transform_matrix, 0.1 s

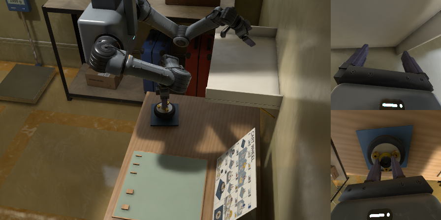R 236 55 98, 0 0 -100, 27 -96 0, 31. L 662 243 462, 59 38 -71, -22 93 31, 94. Base. Camera 529 -1406 1459, -14 71 -69, 98 18 -2
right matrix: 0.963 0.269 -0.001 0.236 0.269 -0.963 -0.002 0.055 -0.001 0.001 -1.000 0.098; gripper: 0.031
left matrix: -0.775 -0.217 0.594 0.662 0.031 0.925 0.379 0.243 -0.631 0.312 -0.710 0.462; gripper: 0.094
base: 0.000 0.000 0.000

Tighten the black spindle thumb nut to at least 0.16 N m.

right matrix: 0.991 -0.137 -0.001 0.237 -0.137 -0.991 -0.001 0.055 -0.001 0.001 -1.000 0.097; gripper: 0.000
left matrix: -0.775 -0.217 0.593 0.662 0.031 0.925 0.379 0.243 -0.631 0.312 -0.710 0.462
